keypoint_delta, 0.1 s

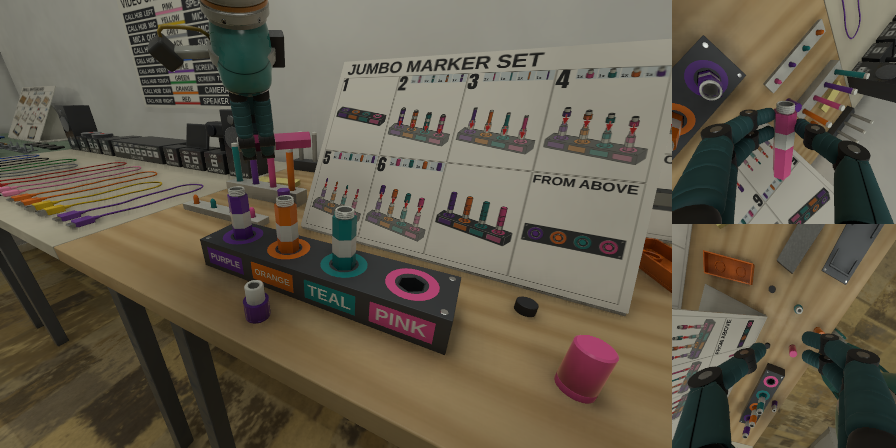R 313 -36 167, 1 100 0, 2 0 -100, 39, tips 0 -29 145, 12 28 146, -12 28 146. L -109 52 391, -12 83 54, -25 -55 79, 19, tips 0 19 145, 12 -17 146, -12 -17 147. Base. Head 40 25. Camera 206, 0 42 91, 100 0 0

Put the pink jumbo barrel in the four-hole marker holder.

R500500500500500505500500496t500500500i500500500m500500500 L529502491499494502484481526t500492498i500505498m500508498 B500500500 E499500
